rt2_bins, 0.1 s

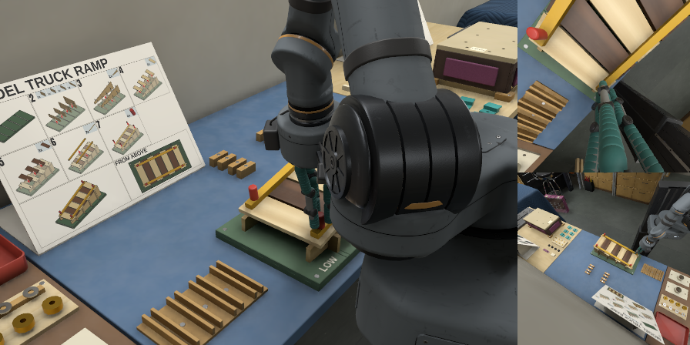R 262 -165 83, -7 -19 -98, -37 -91 20, 14. Base. Camera 123 535 572, 29 -82 -50, -94 -33 0

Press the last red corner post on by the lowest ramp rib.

0 128 128 128 128 128 128 254 128 128 128
